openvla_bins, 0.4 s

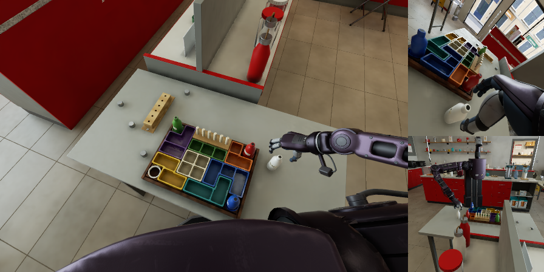R 262 62 630, 0 48 88, -85 -46 26, 56, tips 12 4 105, 20 74 106, 5 74 105, -8 34 55, -18 33 50. Base. Camera 699, 0 -48 -88

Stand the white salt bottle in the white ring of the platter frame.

129 143 153 128 128 128 179 128 128 128 128 128 128 128 128 128 128 128 128 128 128 128 128 128 128
